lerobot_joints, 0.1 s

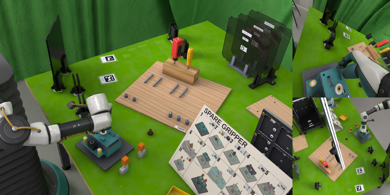R joints -7 54 83 -90 63 111, 369 -362 113, -2 1 -100, 62 79 0, 0, tips 15 46 123, 24 53 125, 6 52 124, -11 43 56, -22 42 50. Torso joints 417. Base. Camera -92 -1220 1088, 48 58 -66, 78 -62 3
{"j1.pos": -6.5, "j2.pos": 53.5, "j3.pos": 82.9, "j4.pos": -90.1, "j5.pos": 62.8, "j6.pos": 110.6, "grip.pos": 0, "thumb_x.pos": 15.1, "thumb_y.pos": 46.4, "thumb_z.pos": 122.9, "index_x.pos": 24.0, "index_y.pos": 52.5, "index_z.pos": 125.1, "middle_x.pos": 6.3, "middle_y.pos": 52.5, "middle_z.pos": 123.6, "ring_x.pos": -10.5, "ring_y.pos": 42.7, "ring_z.pos": 55.8, "little_x.pos": -21.9, "little_y.pos": 41.7, "little_z.pos": 50.4, "t1.pos": 416.5, "forward.pos": 0.0, "left.pos": 0.0, "turn_left.pos": 0.0}

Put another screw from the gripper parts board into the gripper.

{"j1.pos": -6.6, "j2.pos": 53.6, "j3.pos": 82.9, "j4.pos": -90.1, "j5.pos": 62.9, "j6.pos": 110.6, "grip.pos": 0, "thumb_x.pos": 16.1, "thumb_y.pos": 49.4, "thumb_z.pos": 121.9, "index_x.pos": 23.0, "index_y.pos": 50.5, "index_z.pos": 124.1, "middle_x.pos": 6.2, "middle_y.pos": 51.6, "middle_z.pos": 122.9, "ring_x.pos": -10.5, "ring_y.pos": 42.7, "ring_z.pos": 56.8, "little_x.pos": -21.4, "little_y.pos": 41.4, "little_z.pos": 50.8, "t1.pos": 416.5, "forward.pos": 0.1, "left.pos": -0.1, "turn_left.pos": 0.0}
